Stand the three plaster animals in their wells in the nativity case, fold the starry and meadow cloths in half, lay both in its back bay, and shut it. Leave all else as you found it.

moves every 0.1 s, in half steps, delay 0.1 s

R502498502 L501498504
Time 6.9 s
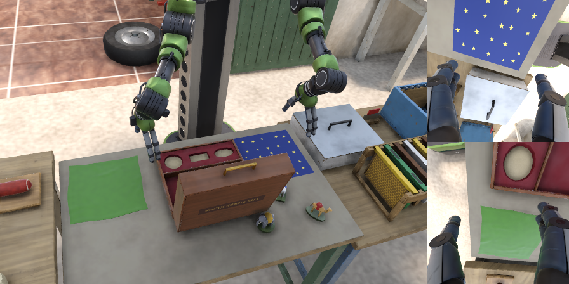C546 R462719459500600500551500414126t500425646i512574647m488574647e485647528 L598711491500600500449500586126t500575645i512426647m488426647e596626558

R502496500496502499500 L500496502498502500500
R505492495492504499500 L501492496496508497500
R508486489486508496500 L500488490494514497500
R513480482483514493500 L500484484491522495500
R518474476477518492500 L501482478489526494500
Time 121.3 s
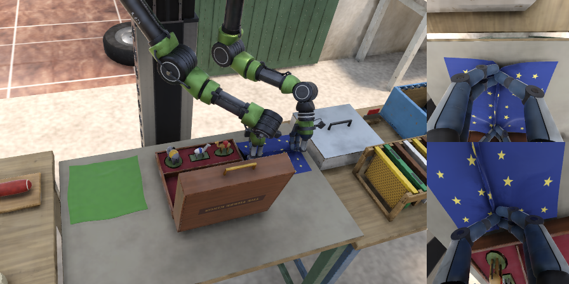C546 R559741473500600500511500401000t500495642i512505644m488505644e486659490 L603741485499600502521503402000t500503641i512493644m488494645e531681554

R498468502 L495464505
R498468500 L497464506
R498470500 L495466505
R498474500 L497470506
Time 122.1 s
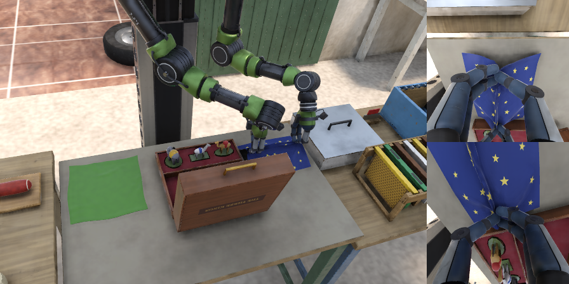C546 R559732473500600500511500401000t500495642i512505644m488505644e483661491 L602731486499600502521503402000t500503641i512493644m488494645e530681554

hold
hold
hold
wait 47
R498488502498500500500 L498490502
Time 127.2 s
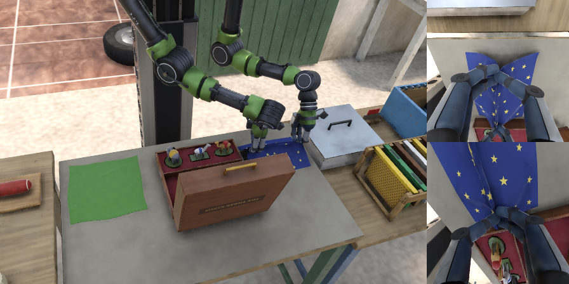C546 R559731473500600500511500401000t500495642i512505644m488505644e483661491 L602730486499600502521503402000t500503641i512493644m488494645e530681554

R497478504496500497500 L499480504
R497464508494502497500 L499466510498500498500
R496456514492504497500 L496458516496500497500
R497450520488504496500 L495452521494500499500
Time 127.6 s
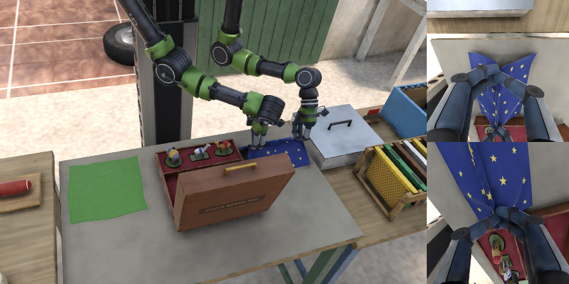C546 R559728473500600498510498401000t500495642i512505644m488505644e482662492 L603728486499600502521502402000t500503641i512493644m488494645e530681554

R494450525488504496500 L494450523494500499500
R494450529488504496500 L494452527494500499500
R493454531490504497500 L492458529494500497500
R491460535490504497500 L489462535494500497500
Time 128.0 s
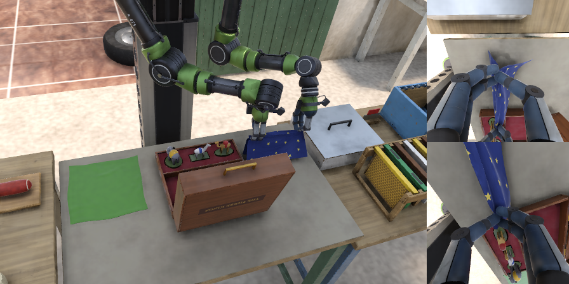C546 R558719477503600491507490401000t500495642i512505644m488505644e478666496 L602719491500600498521498402000t500503641i512493644m488494645e528681556

R488466543490504497500 L488464539494500497500
R485468548490502497500 L485466546494500499500
R482468552490502497500 L484470552492500497500
R482472554492502497500 L483476556
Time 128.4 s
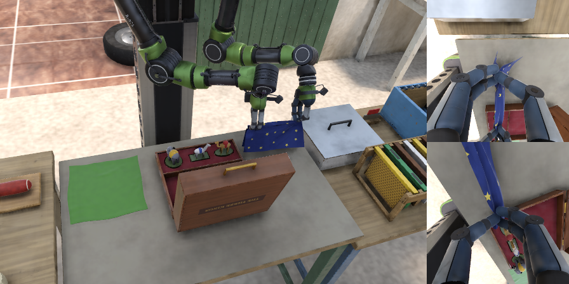C546 R557713484505599485505484401000t500495642i512505644m488505644e474669501 L600713497502600494521494402000t500503641i512493644m488494645e523680558

R482480554492502497500 L486480554494500497500
R483488544 L489484545
R489492535496502499500 L491488535496500499500
R493496521 L493492521
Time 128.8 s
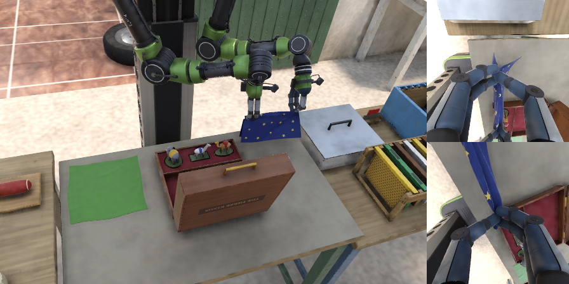C546 R554709493506598480504480402000t500495642i512505644m488505644e470672506 L598710506503600491521490403000t500503641i512493644m488494645e515679559

hold
hold
hold
hold
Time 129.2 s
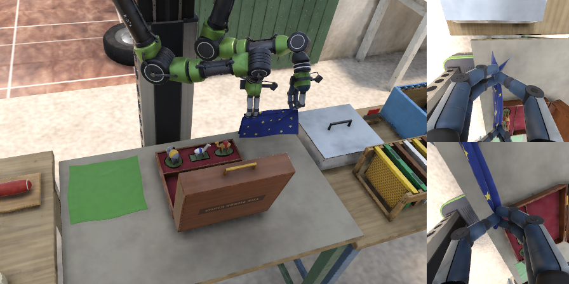C546 R554709494506598480503480402000t500495642i512505644m488505644e469672507 L597709508503599490521490403000t500503641i512493644m488494645e513678558

hold
L498498502
hold
hold
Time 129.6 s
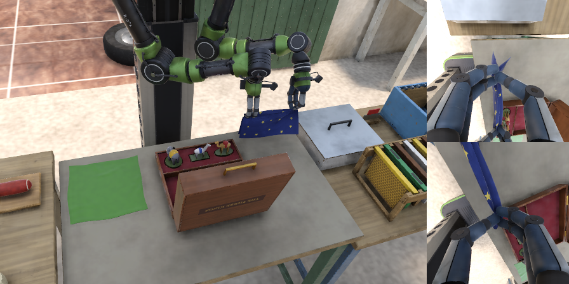C546 R554709494506598480503480402000t500495642i512505644m488505644e469672507 L597709508503599490521490403000t500503641i512493644m488494645e513678558

hold
hold
hold
hold
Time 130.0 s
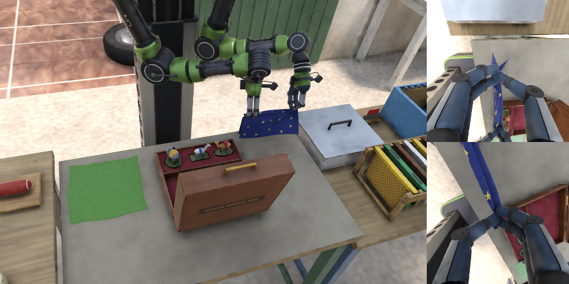C546 R554709494506598480503480402000t500495642i512505644m488505644e469672507 L598709508503599490521490403000t500503641i512493644m488494645e513678558

hold
hold
hold
hold
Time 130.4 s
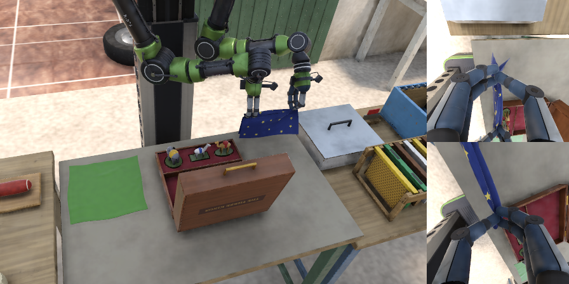C546 R554709494506598480503480402000t500495642i512505644m488505644e469672507 L598709508503599490521490403000t500503641i512493644m488494645e513678558

hold
hold
hold
hold
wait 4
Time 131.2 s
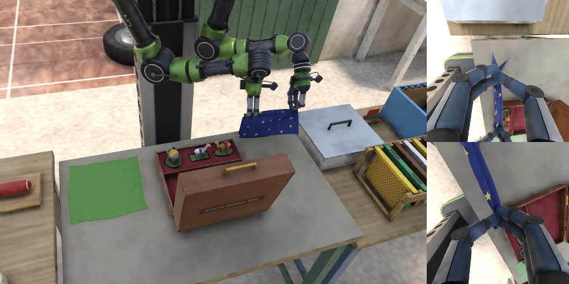C546 R554709494506598480503480402000t500495642i512505644m488505644e469672507 L598709508503599490521490403000t500503641i512493644m488494645e513678558

hold
hold
hold
hold
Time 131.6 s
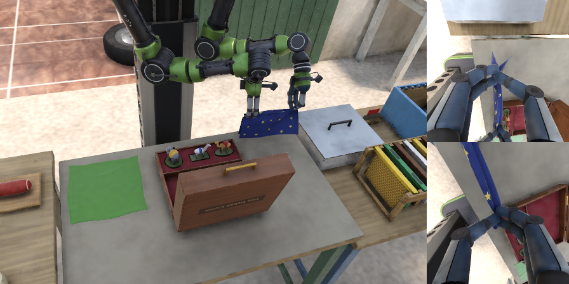C546 R554709494506598480503480402000t500495642i512505644m488505644e469672507 L598709508503599490521490403000t500503641i512493644m488494645e513678558

hold
hold
hold
hold
hold
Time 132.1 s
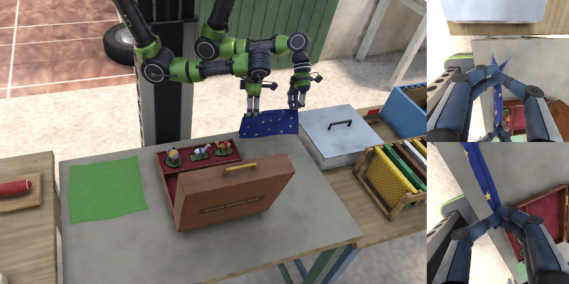C546 R554709494506598480503480402000t500495642i512505644m488505644e469672507 L598709508503599490521490403000t500503641i512493644m488494645e513678558

hold
hold
hold
hold
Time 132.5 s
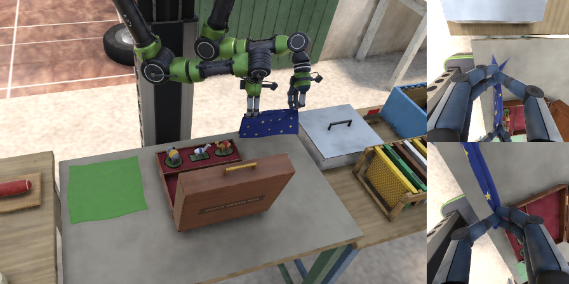C546 R554709494506598480503480402000t500495642i512505644m488505644e469672507 L598709508503599490521490403000t500503641i512493644m488494645e513678558

hold
hold
hold
hold
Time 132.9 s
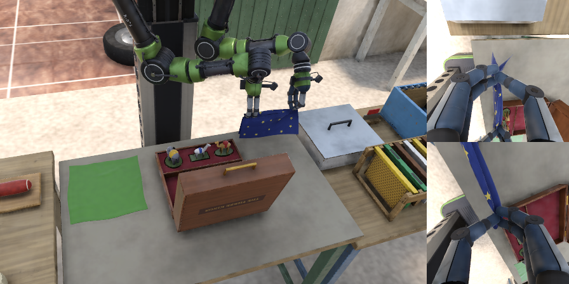C546 R554709494506598480503480402000t500495642i512505644m488505644e469672507 L598709508503599490521490403000t500503641i512493644m488494645e513678558

hold
hold
hold
R495504507 L497504510
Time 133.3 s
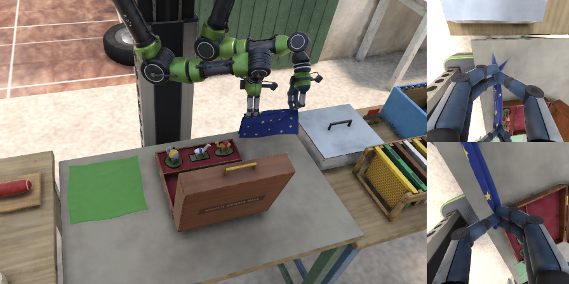C546 R554709494506598480503480402000t500495642i512505644m488505644e469672507 L598709508503599490521490403000t500503641i512493644m488494645e513678558

R492510515 L495510518
R491518521 L492520525
R490524525 L490526527
R491528521 L490530525
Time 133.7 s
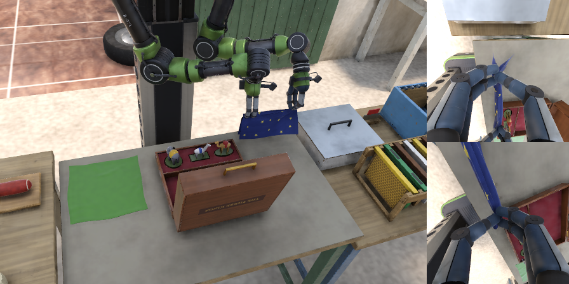C546 R553711496506598480503480402000t500495642i512505644m488505644e468673508 L597711510503599490521490403000t500503641i512493644m488494645e512678558

R492530515 L491530517
R497526504 L495526503502500500500
R501522490 L500522490506500501500
R508518473502500500500 L506518473508500501500
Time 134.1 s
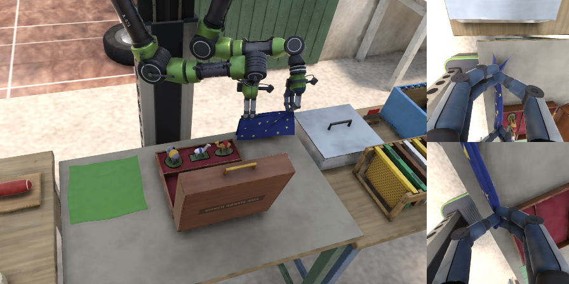C546 R552716499506598480503480402000t500495642i512505644m488505644e466674509 L596716513503599490521490403000t500503641i512493644m488494645e509677558

R512516457504500501500 L511516457510500501500
R517516444 L516516446510500503500
R515516440504500501500 L517516440510500503500
R515516440 L517516442510500503500
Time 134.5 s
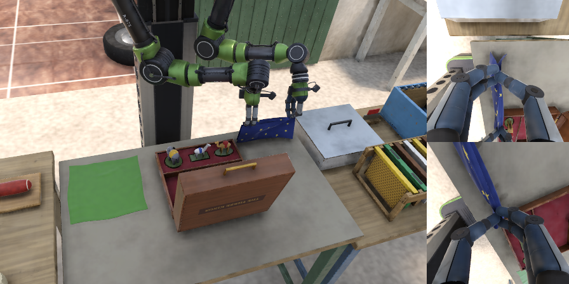C546 R554719492505598482503481402000t500495642i512505644m488505644e469672506 L598720507502600496521496402000t500503641i512493644m488494645e515679559

R514518446502500500500 L514518446508500501500
R515520452502500500500 L511518451508500501500
R515522456502500500500 L511520455508500503500
R516522460502500500500 L512522457508500503500
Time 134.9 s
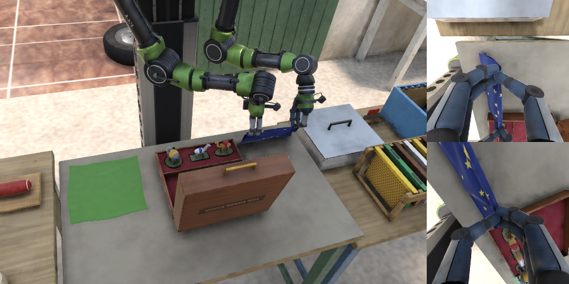C546 R557723482505599483503483401000t500495642i512505644m488505644e473670502 L601723497500600502521502402000t500503641i512493644m488494645e524680557

R514526462504500501500 L512524459508500503500
R511526465 L512528461508500501500
R509526465 L510530463508500501500
R507526469502500500500 L509530467508500501500
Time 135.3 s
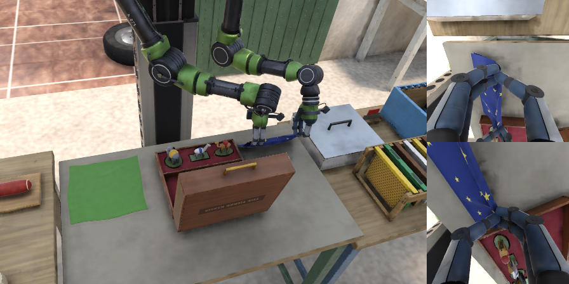C546 R560727475504599486504485401000t500495642i512505644m488505644e478666497 L604728490498600507521507402000t500503641i512493644m488494645e531681553

R506528471 L508526471506500503500
R504528470502500500500 L506526473506500503500
R504528472502500500500 L506526473506500501500
R504526474504500501500 L504530474506500501500
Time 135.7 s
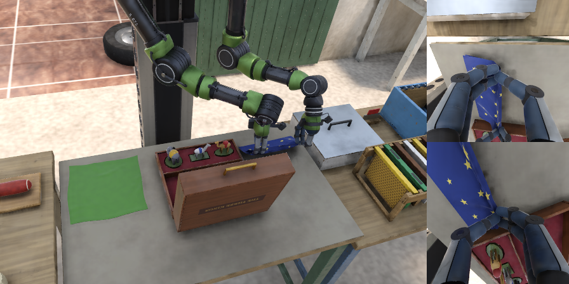C546 R562733470504599487504487401000t500495642i512505644m488505644e482663494 L605733484496599511521512403000t500503641i512493644m488494645e537681549

R506526477 L505530479504500501500
R505526481 L503528482504500501500
R502524486502500498500 L504524488504500501500
R499520492 L501520492
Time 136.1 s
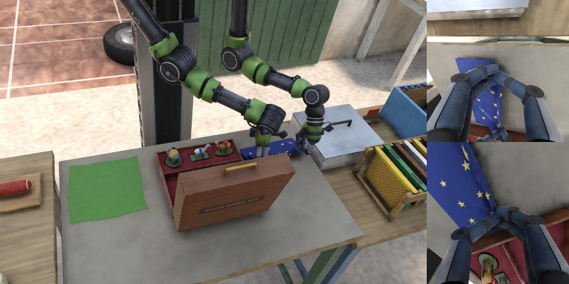C546 R563738465503599489504489401000t500495642i512505644m488505644e486658490 L607738480495599515521515403000t500503641i512493644m488494645e540681546

R499514494 L501514496502500500500
R498506498500500500500 L498508498
hold
R498500502
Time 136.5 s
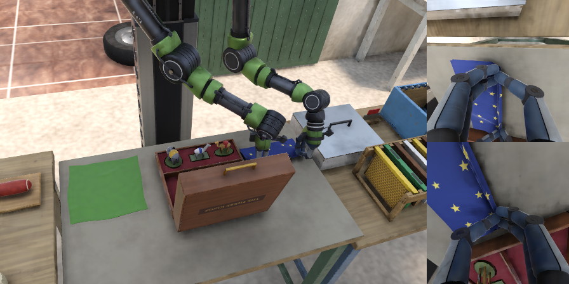C546 R564741464503599490504490401000t500495642i512505644m488505644e488656488 L607742479495598517521517404000t500503641i512493644m488494645e542681544

hold
hold
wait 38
R498498498 L498498498
R499496496t500511495i500491496m500491496 L501496494t500491495i500510495m500510495
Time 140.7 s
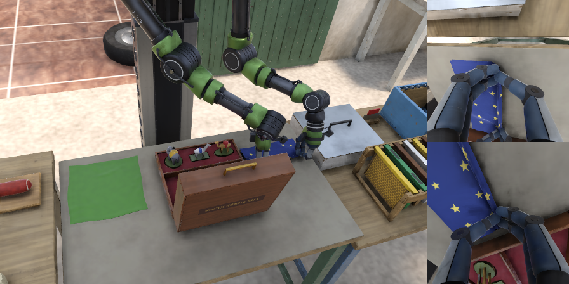C546 R564741464503599490504489401000t500495642i512505644m488505644e489655488 L607742479495598517521517404000t500503641i512493644m488494645e542681544

R501496492t500499500i500501500m500501500 L501496492t500502501i500500499m500500499
R501496492t500491503i500507502m500507502 L501496492t500511504i500494502m500493502
R501496492t500482504i500516502m500516502 L501496492t500520505i500485502m500484502
R501494492t500488504i500510502m500510502 L501494490t500514504i500491502m500490502
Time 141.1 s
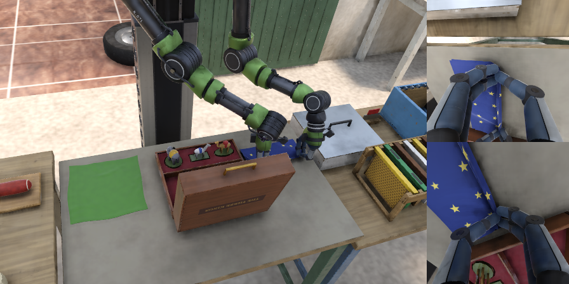C546 R564741463503599490504490401000t500494642i512507645m488507645e490654487 L608742478495598517521517404000t500505642i512492645m488493645e543681544

R499494492t500487502i500513501m500513501 L501492490t500514502i500488501m500487501
R499492492t500496500i500504500m500504500 L501490492t500503500i500497500m500496500
R499488494t500490500i500510500m500510500 L501488496t500510500i500490500m500490500
R498484498t500498500i500502500m500503500 L498484500t500502500i500497500m500497500
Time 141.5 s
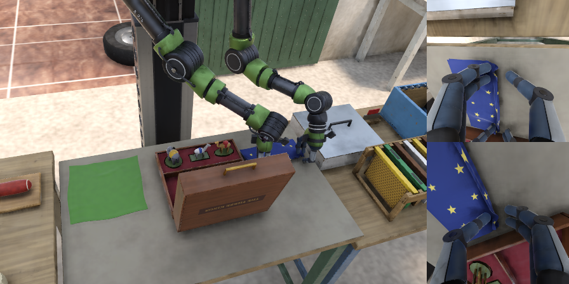C546 R565740461503599490504490401024t500479646i512520647m488520647e491653486 L608741476495598517521517404024t500522646i512480647m488480647e544680542

R498476502t500493500i500507500m500508500 L498476502t500507500i500492500m500492500
R496468501t500497500i500503500m500503500 L498468502t500503500i500497500m500497500
R498458502t500495500i500506500m500505500 L498458500t500505500i500495500m500495500
R498454502 L496454499
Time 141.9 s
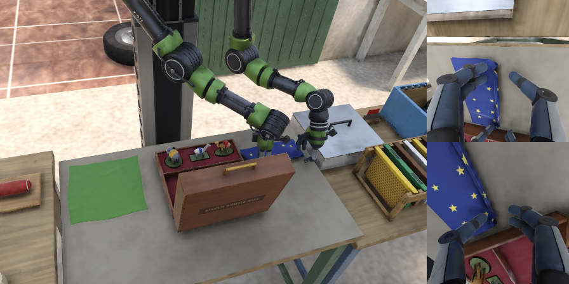C546 R565737461503599490504489401038t500472646i512527647m488527647e489654486 L608737476495598517521517404038t500528646i512473647m488473647e544680542

R498464502 L496466499
hold
L498494502i500499500
hold
